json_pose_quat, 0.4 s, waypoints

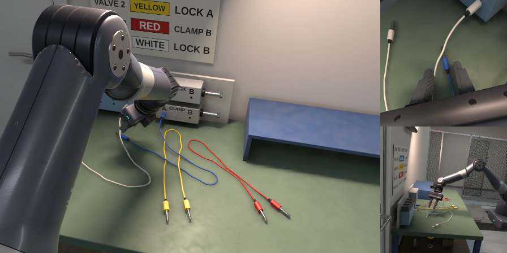R 699 79 68, 27 53 -80, 90 -44 1, 34. Base. Camera 33 -210 555, 82 13 -56, 19 -98 6
{"arm": {"position": [0.699, 0.079, 0.068], "rotation": [0.160, -0.804, -0.505, -0.269], "gripper": 0.034}, "base": [0.000, 0.000, 0.000]}

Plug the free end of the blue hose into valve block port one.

{"arm": {"position": [0.709, 0.095, 0.018], "rotation": [0.160, -0.807, -0.501, -0.268], "gripper": 0.018}}
